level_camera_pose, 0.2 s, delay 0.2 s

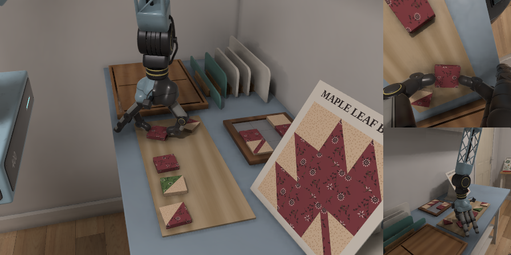R -91 576 895, -2 100 1, -96 -2 27, 47, tips 0 -37 158, 30 115 165, 0 34 161, -30 111 168. Camera 598, 0 53 85, 100 -1 0
R477644474498600501404498527047t500500500i500500500m500500500r500500500

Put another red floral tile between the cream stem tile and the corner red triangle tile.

R477641474498600501404498527032t500502499i500500501m500496499r500500499
